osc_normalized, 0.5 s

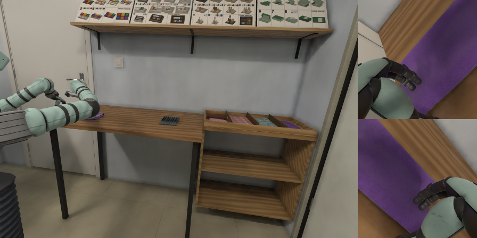R 732 -99 847, -9 0 -100, 100 0 -9, 52, tips 13 7 105, 18 72 105, 3 71 106. L 727 97 846, -9 0 -100, -100 -1 9, 54, tips 13 -6 105, 18 -73 106, 3 -73 105. Base. Camera -296 -846 1158, 95 13 -27, 15 -99 6

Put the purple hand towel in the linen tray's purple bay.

[0.021, 0.001, -0.097, 0.000, 0.000, 0.000, -0.30, 0.000, 0.000, 0.000, 0.000, 0.000, 0.000, 0.000, 0.000, 0.000, 0.014, -0.003, -0.094, 0.001, 0.012, 0.000, -0.29, 0.000, -0.012, 0.004, 0.000, 0.002, 0.000, 0.000, 0.004, 0.000, 0.000, 0.000, 0.000]
